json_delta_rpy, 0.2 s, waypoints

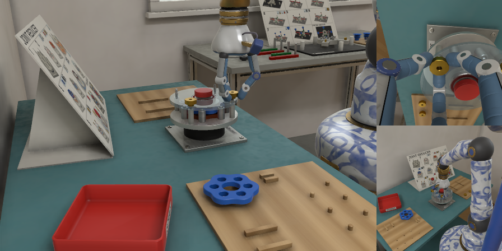R 393 -100 111, 1 0 -100, 90 -43 1, 19, tips 0 -18 146, 15 10 147, -15 9 146. Base. Camera 758 666 361, -30 -88 -36, -94 33 -3

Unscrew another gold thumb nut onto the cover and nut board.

{"arm": {"position": {"x": -1.0, "y": 0.1, "z": -0.2}, "rotation": {"roll": -0.5, "pitch": 0.2, "yaw": 56.1}, "grip": 0.04, "thumb": {"thumb_x": 0.0, "thumb_y": 14.1, "thumb_z": -6.8}, "index": {"index_x": -17.3, "index_y": -12.3, "index_z": -10.4}, "middle": {"middle_x": 16.3, "middle_y": -8.7, "middle_z": -9.4}}, "base": {"forward": 0.1, "left": 0.2, "turn_left": 0.0}}
